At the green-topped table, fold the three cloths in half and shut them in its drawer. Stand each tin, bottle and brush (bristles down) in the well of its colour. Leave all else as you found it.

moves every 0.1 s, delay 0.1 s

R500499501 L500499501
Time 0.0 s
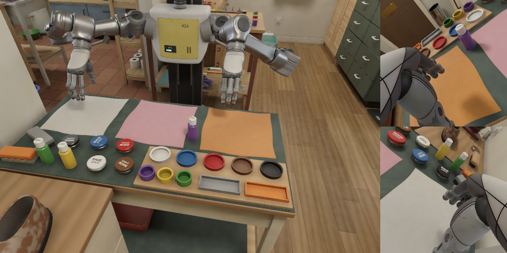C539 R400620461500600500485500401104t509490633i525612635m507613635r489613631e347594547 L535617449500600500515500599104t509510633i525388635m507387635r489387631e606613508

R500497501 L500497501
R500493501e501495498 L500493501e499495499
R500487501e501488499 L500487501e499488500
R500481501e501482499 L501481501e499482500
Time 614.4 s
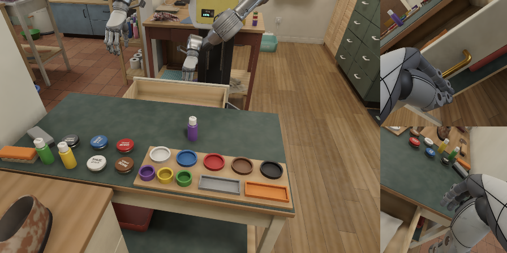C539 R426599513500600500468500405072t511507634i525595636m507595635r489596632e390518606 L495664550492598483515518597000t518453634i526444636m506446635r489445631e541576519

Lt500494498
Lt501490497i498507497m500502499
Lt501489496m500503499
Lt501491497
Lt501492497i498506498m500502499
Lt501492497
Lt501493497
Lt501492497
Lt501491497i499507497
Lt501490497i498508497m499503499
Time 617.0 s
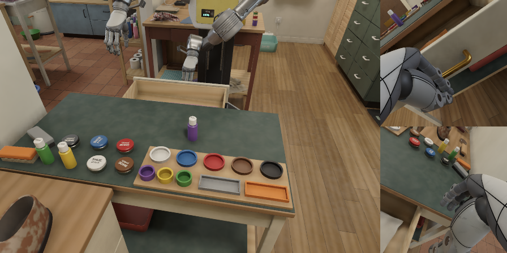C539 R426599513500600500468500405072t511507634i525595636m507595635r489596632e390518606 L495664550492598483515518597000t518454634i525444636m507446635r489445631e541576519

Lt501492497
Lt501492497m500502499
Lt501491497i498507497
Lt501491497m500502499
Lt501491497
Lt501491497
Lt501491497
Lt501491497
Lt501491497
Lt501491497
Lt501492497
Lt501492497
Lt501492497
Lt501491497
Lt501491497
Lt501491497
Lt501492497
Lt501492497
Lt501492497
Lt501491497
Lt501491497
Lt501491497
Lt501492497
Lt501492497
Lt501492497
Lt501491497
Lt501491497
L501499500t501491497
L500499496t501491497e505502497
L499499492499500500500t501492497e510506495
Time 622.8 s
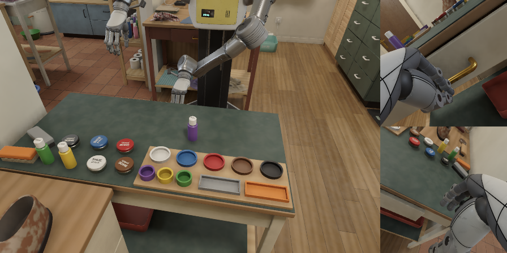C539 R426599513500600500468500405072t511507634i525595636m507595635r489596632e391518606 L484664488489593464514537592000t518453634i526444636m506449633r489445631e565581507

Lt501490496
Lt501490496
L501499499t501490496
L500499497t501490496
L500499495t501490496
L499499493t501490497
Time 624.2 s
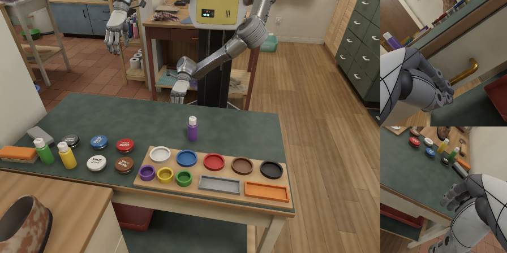C539 R426599513500600500468500405072t511507634i525595636m507595635r489596632e391518606 L483664483490593464514538592000t518454634i525444636m506452632r489445631e565581507

Lt501494498i499504499
Lt501493498i499505498m500494503
Lt500495499i499504499
R501499500
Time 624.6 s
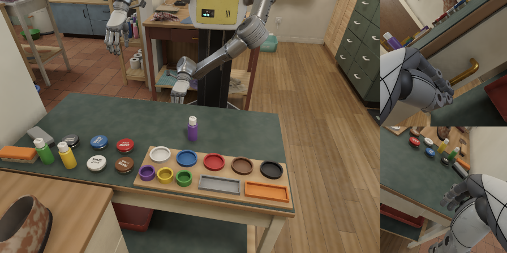C539 R426599513500600500468500405072t511507634i525595636m507595635r489596632e391518606 L483663483490592463514538592000t518455635i525445636m506453632r489445631e565581507

hold
Lt500498499i500502499m501493503
Lt500499499i500501499m501492503
hold
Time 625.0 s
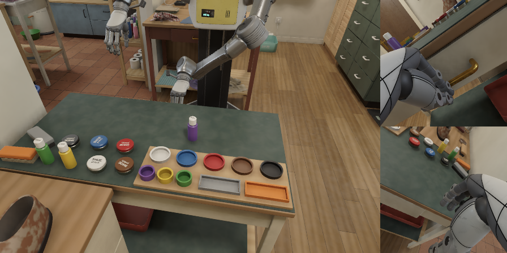C539 R426599513500600500468500405072t511507634i525595636m507595635r489596632e391518605 L483663483490592463514538592000t517455635i525445636m506453632r489445631e565581507

Lt501496499m501493504
Lt501493498i499501499m501493503
Lt501493498
Lt501494498i500500499m501493503
Lt501493498i500501499
Lt501492498i500502499
Lt501493498i500501499
Lt501494499
Lt501496499i500499500
Lt500497499m501492504
Lt500498499
Lt501497499
Lt501495499i500500499m500493504
Lt501494498
Lt501495499
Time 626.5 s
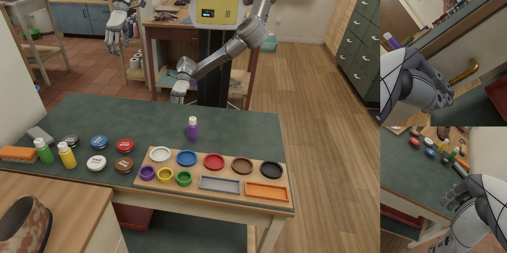C539 R426599513500600500468500405072t511507634i525595636m507595635r489596632e391518605 L483663483490592463514538592000t517457635i525447635m506453632r489446631e565581507

Lt501497499i500499500m501492503
Lt501496499
Lt501497499
Lt501495499i500500499m501493504
Lt501494499
Lt501495499
Lt501497499i500499500m501492503
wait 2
Lt501496499
Lt501495499i500500499m501493504
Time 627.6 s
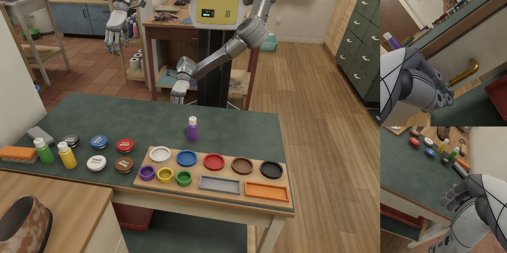C539 R426599513500600500468500405072t511507634i525595636m507595635r489596632e391518605 L483663483490592463514538591000t517457635i525447635m506453632r489446631e565581507

hold
Lt501496499i500499500m501492504
Lt501497499
hold
hold
Lt501496499
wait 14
L502500504e499497500
L504499510501501501500e500497499
L507496516502501500500
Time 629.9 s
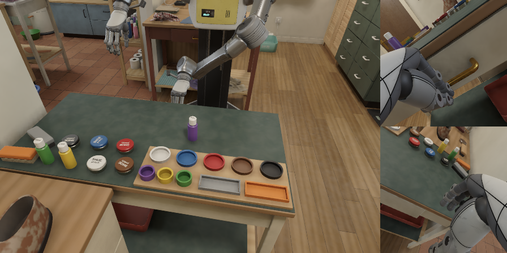C539 R426599512500600500468500405072t511507634i525595636m507595635r489596632e391518605 L483663484489592463514538592000t517456635i525446635m506450633r489445631e565580507

L510492519503500500500t501496499m500498501
L515487516504500499500t501495498i500500499
L521483510505500499500i501498501e517484491
L528477505506500499500t500497499i500498500m500498500r500498500e524476488
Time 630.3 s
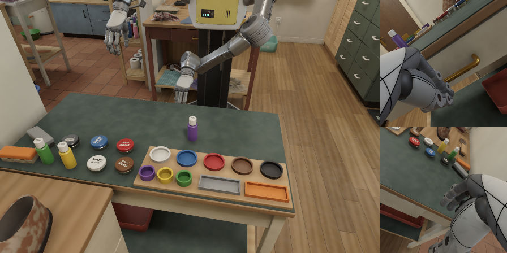C539 R426599513500600500468500405072t511507634i525595636m507595635r489596632e391518606 L488660491490594468515533593000t517456635i525446635m507446635r489445631e569578505

L535471501506499498500i500498500r500499500e531471487
L540468499506499498500t500503500i499499499m500495501r500495500e537469488
L542468497506500498500t500499500i501495501m500498501r500499500e542467490
L542471496505500498500t500502499i500498499m500496500r500496500e543469493
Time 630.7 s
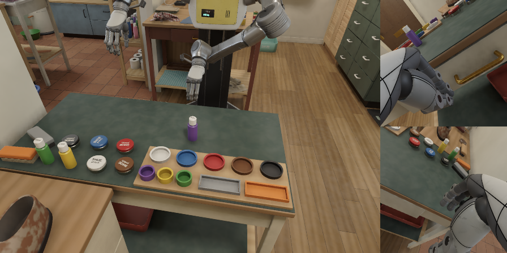C539 R426599512500600500468500405072t511507634i525595636m507595635r489596632e391518606 L503648491491597476515525596000t517458635i524447635m507442635r489442631e582567500

L541474494505500498500t500498499i501494501m500500499r500501500e540471496
L540477492504500498500t500503499i500499498m500497499r500497500e541471498
L541478491504500498500t500501500i500496500m500499500r500499500
L541479490504499498500t499504500i500494500m500496500r500496500
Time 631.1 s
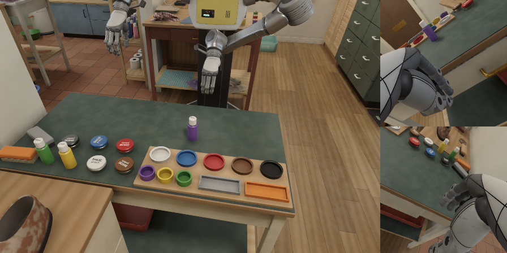C539 R426599512500600500468500405072t511507634i525595636m507595635r489596632e391518606 L520638489494598482515519597001t517459634i525443635m507440635r489440631e600554498

L542481489504499498500t500502501i500495501m500498501r500498500e543475508
L542481488503500498500t499505500i500494500m500495500r500495500e543474511
L542481488503500498500t500502500i500498500m500498500r500498500e543475514
L543483488503500498500t499504500i500496500m500496500r500496500e543479517
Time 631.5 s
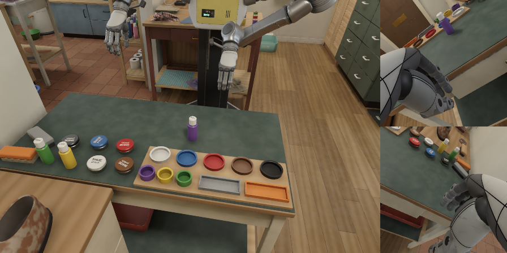C539 R426599512500600500468500405072t511507634i525595636m507595635r489596632e390518606 L538630484496599487515514598010t516463635i525436635m507436635r489436631e619543502

L544484487503500498500t500501500i500499500m500499500r500499500e543479520
L544485489503500499500t499504500i500496500m500496500r500496500e541481522
L544485490503500499500t500501500i500499500m500499500r500499500e539483524
L544487491502499499500t499504500i500496500m500496500r500496500e538485525
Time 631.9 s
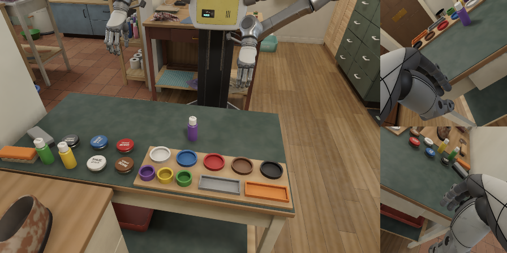C539 R426599512500600500468500405072t511507634i525595636m507595635r489596632e390518606 L556623479498600491516509598017t516466634i525433635m507433635r489433631e638535510

L544489492502499499500t500501500i500499500m500499500r500499500e536488527
L544489493502499500500t499504500i500496500m500496500r500496500e534488529
L544489494502499500500t500501500i500499500m500499500r500499500
L544490494502499499500t499504500i500496500m500496500r500496500
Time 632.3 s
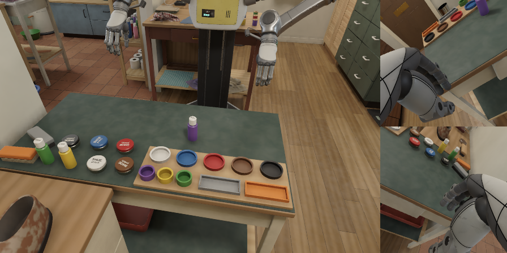C539 R426599512500600500468500405072t511507634i525595636m507595635r489596632e390518606 L574619476499600494515506599023t515469634i525430635m507430635r489429631e654529522

L545491494502498499500t500501500i500499500m500499500r500499500
L545491495502498500500t499504500i500496500m500496500r500496500
L545491495502497500500t500501500i500499500m500499500r500499500e522492530
L545492496502497499500t499504500i500496500m500496500r500496500e519492529
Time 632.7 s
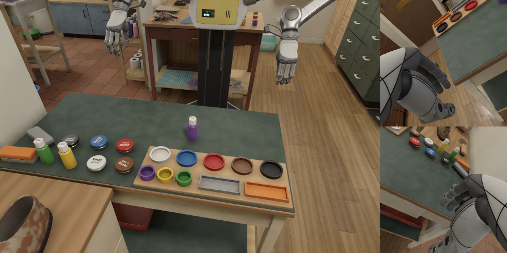C539 R427599512500600500468500405072t511507634i525595636m507595635r489596632e390518606 L593615473499600497513503599029t515472634i525427635m507427635r489426631e667526536

L545493496501497499500t500501500i500499500m500499500r500499500
L542494497501497500500t499504500i500496500m500496500r500496500
L537495498501497500500t500501500i500499500m500499500r500499500e515504523
L529496499t499504500i500496500m500496500r500496500
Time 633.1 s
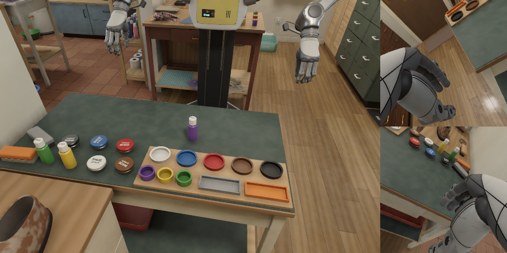C539 R427599512500600500468500405072t511507634i525595636m507595635r489596632e390518606 L609613472500600499509501600033t515474634i525424635m507424635r489424631e675524549

L521498500t499504500i500497500m500497500r500496500
L511498500500499499500i500497500r500497500
L504499500
hold
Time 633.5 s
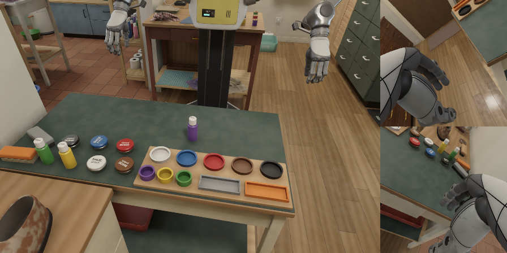C539 R427599512500600500468500405072t511507634i525595636m507595635r489596632e391518606 L619612471500600500507500600042t514478635i525420635m507420635r488419631e678525556

L500499501500500500500
hold
hold
R502499501500501498500
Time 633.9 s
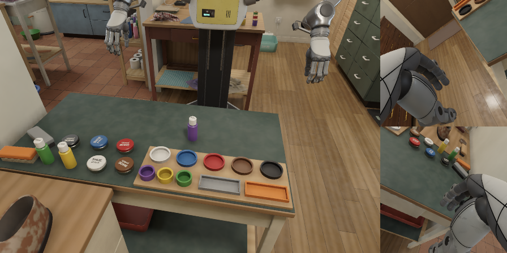C539 R427599512500600500468500405072t511507634i525595636m507595635r489596632e391518606 L619612471500600500506500600042t514479634i525420635m507420635r488419631e678525555

R507500501500503494500
R514502501500506489500
R522502500500509483500
R529501499501513477500
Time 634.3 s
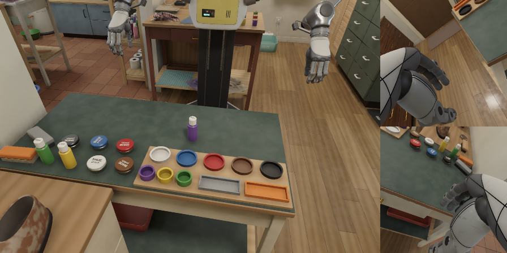C539 R431600512511599500462504408072t511507634i525595636m507595635r489596632e390518605 L619612471500600500506500600042t514479634i525420635m507420635r488419631e678525555

R535499497502517472500
R540496495504522466500
R543491492506527461500
R542486488508531457500
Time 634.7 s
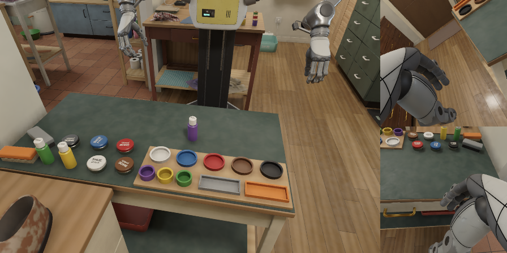C539 R448599510551586495445529422072t511507634i525595636m507595635r489596632e391519602 L619612471500600500506500600042t514479635i525420635m507420635r488419631e678525555

R539482482510536453500
R534478476514541450500
R525477470517545448500
R515477465521548445500
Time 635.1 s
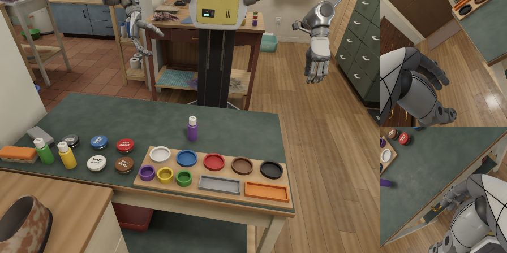C539 R466589500586540467450578464072t511507634i525595636m507595635r489596632e391521596 L619612471500600500506500600042t514479634i525420635m507420635r488419631e678525555

R502481461524551443500
R491483458526553442500
R486473459523553438500
R482457465519554434500
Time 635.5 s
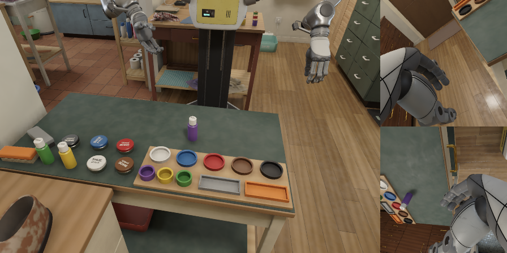C539 R465579481554499416521597512072t511507634i525595636m507595635r489596632e391525590 L619612471500600500506500600042t514479634i525420635m507420635r488419631e678525556

R475451476517554432500
R468459487516552432500e494516508
R463475497517550433500e495515508
R463491506518548436500e495514508
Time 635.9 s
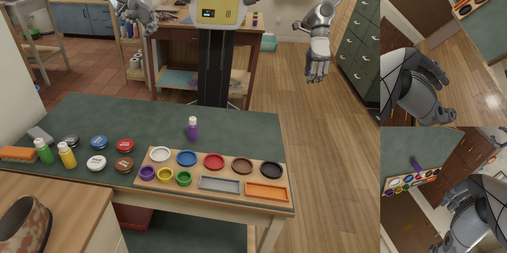C539 R450562470478510403593534483072t511507634i525595636m507596635r489596632e389531591 L619612471500600500506500600042t514479635i525420635m507420635r488419631e678525556

R466508514519545441500e496512507
R471522519520543446500e497509505
R476532522521541451500e498508502
R482536525520538457500e498508502
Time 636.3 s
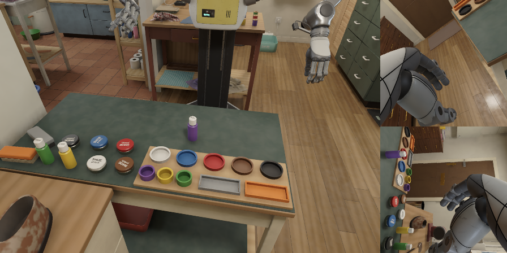C539 R436570477458567439564475428072t511507634i525595636m507596635r489596632e387535595 L619612471500600500506500600042t514479634i525420635m507420635r488419631e678525556

R488535527519536463500e499506500
R492531527518533469500e499505499
R495527527516529475500e499504500
R497523525514525480500e499505500
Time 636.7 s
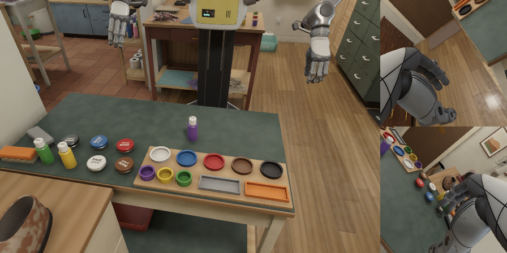C539 R432586489481596479507480402072t511507634i525595636m507596635r489596632e386537596 L619612471500600500506500600042t514479635i525420635m507420635r488419631e678525556

R499518522512521485500e500506497
R500514519510517489500
R501509514507512493500
R500504508504506496500
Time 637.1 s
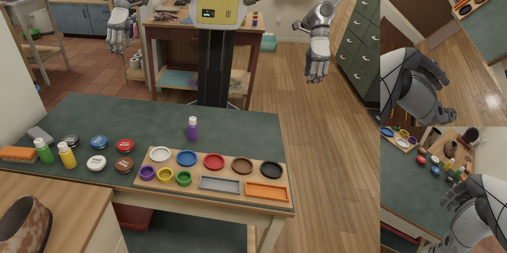C539 R432594498498600497476497403072t511507634i525595636m507596635r489596632e386539597 L619612471500600500506500600042t514479634i525420635m507420635r488419631e678525556

R500501504502502499500
hold
hold
hold
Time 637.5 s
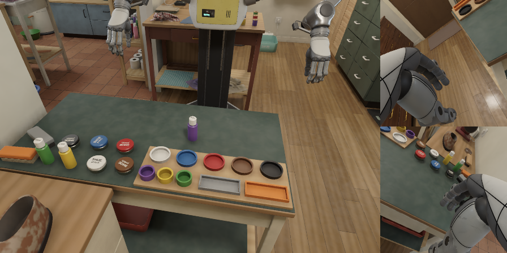C539 R432594500500600500473500404072t511507634i525595636m507596635r489596632e386538597 L619612471500600500506500600042t514479635i525420635m507420635r488419631e678525556

hold
hold
R499499501
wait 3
B502500500
B508501502
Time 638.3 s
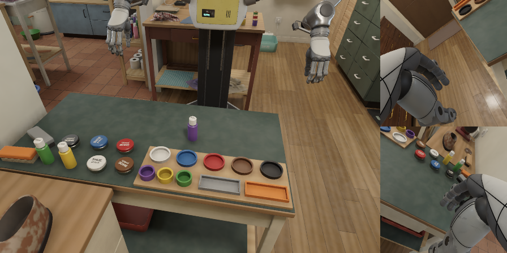C539 R432594500500600500473500404072t511507634i525595636m507596635r489596632e386538597 L619612471500600500506500600042t514479634i525420635m507420635r488419631e678525556

B517502504
B527503506
B535504508
B542505510
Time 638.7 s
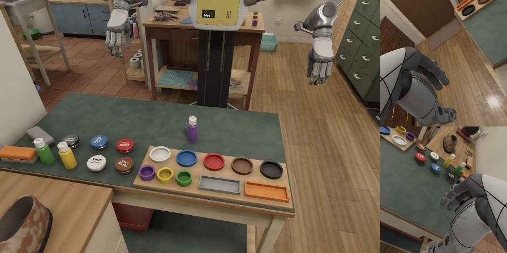C539 R433594492500600500474500403072t511507634i525595636m507596635r489596632e386539589 L620612466500600499505501600042t514479635i525420635m507420635r488419631e679525550

B548505511
B553506512
B557506513
B559507514
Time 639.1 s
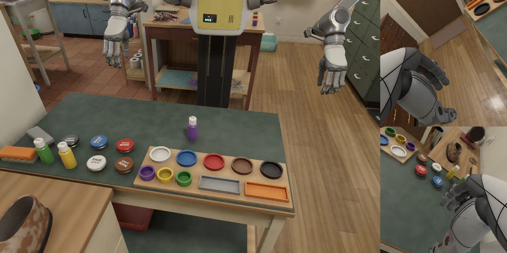C539 R437594469500600500477500403072t511507634i525595636m507596635r489596632e387539564 L625612448500600500502500600042t514479635i525420635m507420635r488419631e680525535

L500500500 B559507514
B558507513
B555506513
B551505512
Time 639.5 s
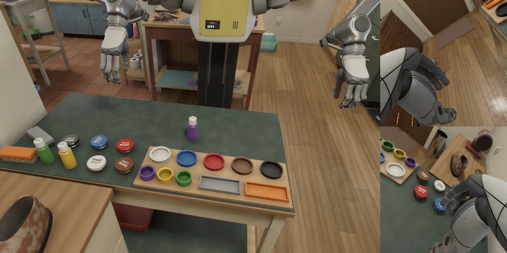C539 R443595439500600500481500402072t511507634i525595636m507596635r489596632e388538533 L631612426500600500498500600042t514479635i525420635m507420635r488419631e683525515

B545505510
B538504509
B531503507
B523502505
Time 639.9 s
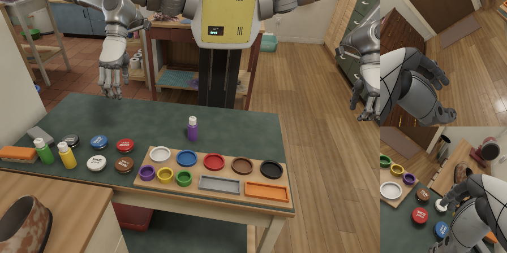C539 R448595417500600500484500401072t511507634i525595636m507596635r489596632e391538509 L636612410500600500495500600042t514479635i525420635m507420635r488419631e686525501

B513502503
hold
hold
hold
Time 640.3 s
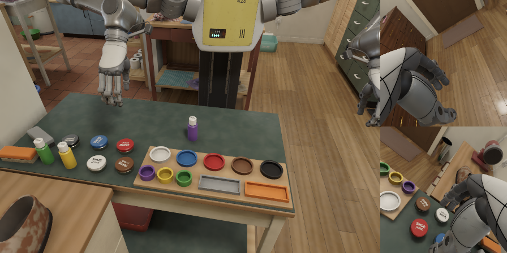C539 R450595409500600500485500401072t511507634i525595636m507596635r489596632e392538501 L639612404500600500494500600042t514479634i525420635m507420635r488419631e687525496

hold
hold
hold
hold
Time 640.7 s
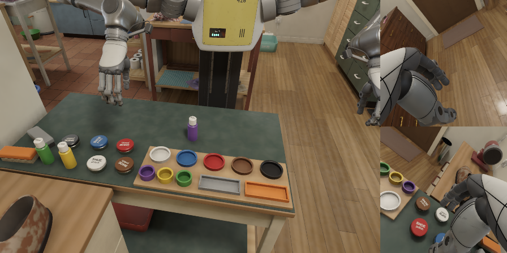C539 R450594410500600500485500401072t511507634i525595636m507596635r489596632e392538501 L638612405500600500494500600042t514479634i525420635m507420635r488419631e687525495

hold
Rt500499500i500501500
Rt499496500i500505500m500502500r500495499
Rt499491500i500508500m500507500r499478492
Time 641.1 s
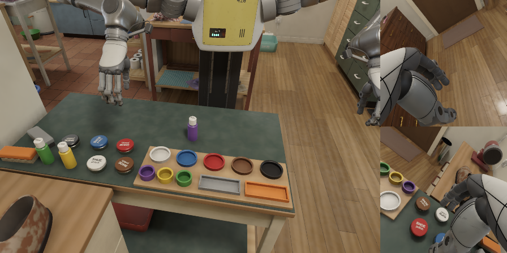C539 R450594410500600500485500401072t511507634i525595636m507596635r489596632e392538501 L638612405500600500494500600042t514479635i525420635m507420635r488419631e687525496

Rt498487499i501513500m500513500r499454472
Rt498487499i501512499m500514500r500455448
Rm500510500r500473455
Ri500502499r501494471
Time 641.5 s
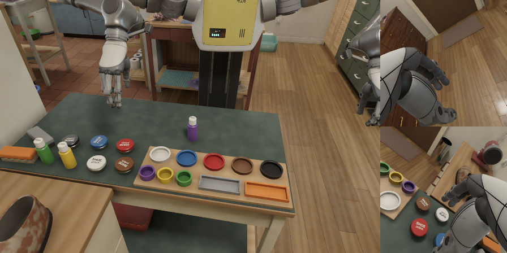C539 R450594410500600500485500401099t509494634i526610636m507608636r488550602e392538501 L638612405500600500494500600042t514479634i525420635m507420635r488419631e687525496

Ri500503499r502499492
Rr500500495
R500502500500501500500t500502501i500502500m500498500
R499507497500502500500t500507502i500501500
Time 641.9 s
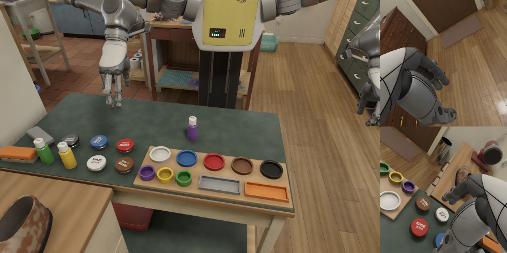C539 R450594410500600500485500401104t509490633i526609636m507612636r489543574e392538501 L638612405500600500494500600042t514479635i525420635m507420635r488419631e687525496

R497514493500504500500t500503501i500502500m500500499
R496521489500506500500t500503500i500499500m500497500
R497527488500507500500t501503499i500494500m500494500
R497531487499508500500t501506499i500492499m500491500
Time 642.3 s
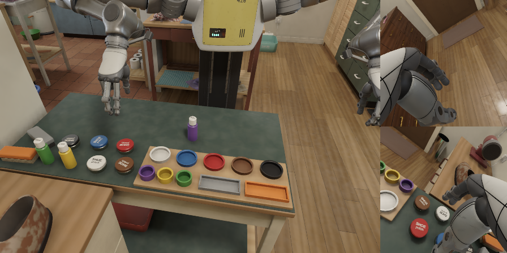C539 R449600407500600500480500402100t509494634i526610636m507611635r489543571e392542497 L638612405500600500494500600042t514479635i525420635m507420635r488419631e687525496

R496532488499507500500i500493499m500494500
R496533490500505500500t501504500i500498499m500495500
R497532492500504500500t501506500i500497500m500495500
R499531494i500495500m500495500
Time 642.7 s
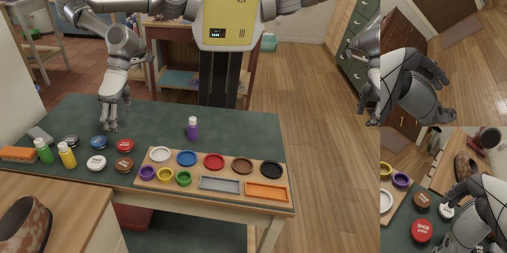C539 R447614401500600501470501405085t510500633i525601635m507602635r489543571e394552491 L638612405500600500494500600042t514479635i525420635m507420635r488419631e687525496

R500530496t501504500i500495500m500495500e504519491
R499529498499500501500t500506500m500497500r500500499e503515494
R499526499t500501500r501500500
R500521500499500500500
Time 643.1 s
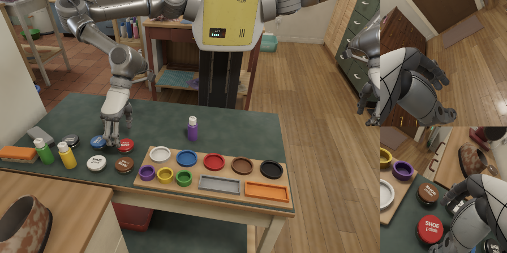C539 R447627399500600501468501405073t511507634i525596635m507596635r489543571e395559488 L638612405500600500494500600042t514479635i525420635m507420635r488419631e687525496

R501516501
R500510501
R499506501
hold
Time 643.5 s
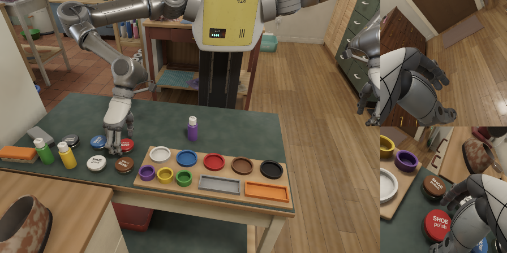C539 R447635398500600500468500405073t511507634i525596635m507596635r490543571e395564487 L638612405500600500494500600042t514479634i525420635m507420635r488419631e687525496

hold
hold
R501499501499500500500t501504500i500497500m500497500
R501500501497500501500t501506500i500494500m500494500
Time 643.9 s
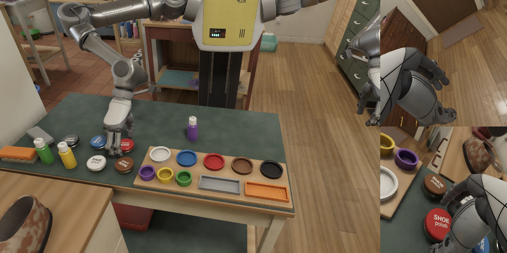C539 R447635398500600500468500405073t511507634i525595635m507596635r490543571e395564487 L638612405500600500494500600042t514479635i525420635m507420635r488419631e687525496

Rm500495500
Rt501505500i500495500m500495500
Rt501504500i500495500m500495500
Rt500501500i500499500m500499500
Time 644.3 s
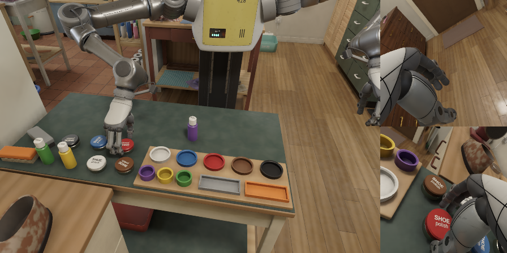C539 R447636398499600497468497405060t513513633i525589635m507589635r490543571e395565488 L638612405500600500494500600042t514479635i525420635m507420635r488419631e687525496

Rt500508500i500496500m500496499r499501499
Rt500502501i500498500m500498500r499500500
Rt500505500i500497500m500497500
Rt500511499i500494500m500494500r500500497
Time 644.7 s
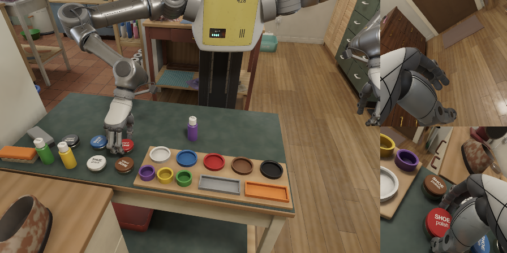C539 R447636398499600497468497405053t513517634i525586635m507586635r489543571e395565488 L638612405500600500494500600042t514479635i525420635m507420635r488419631e687525496

Rt501519497i499490499m500491498
Rt501518497
Rt501520496i499488498m500489497r500500497
Rt501520496r500500497
Rt501520496r500500497
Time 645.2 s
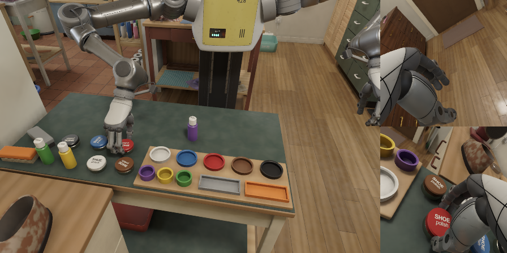C539 R447636398499600497468497405049t513519634i525584635m507584635r489544567e395565488 L638612405500600500494500600042t514479634i525420635m507420635r488419631e687525496

Rt501520496m500490498r500501497
Rt501520496r500501497
Rt501520496r500501497
R500498501t501519496r500501498
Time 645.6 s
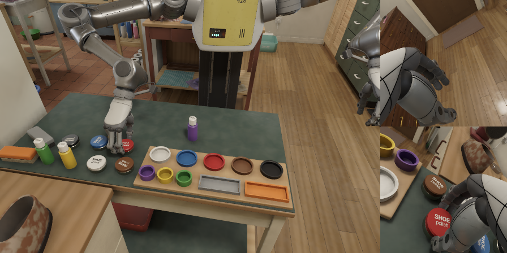C539 R447636398499600497468497405049t513519634i526584635m507584635r489544563e395565488 L638612405500600500494500600042t514479635i525420635m507420635r488419631e687525496

R500495501t501519497i499489499r500501498
R501490501t501519497r500502499
R502484500t501520496i499490499
R505480499t501519496m500491498
